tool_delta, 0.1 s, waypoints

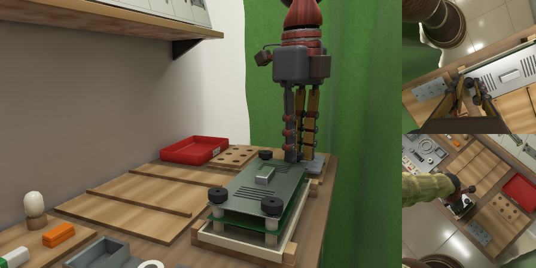R 168 148 498, 1 100 0, -76 0 -65, 24. Camera 1056, -1 22 97, 100 3 0

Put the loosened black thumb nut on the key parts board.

R500499499500500462498
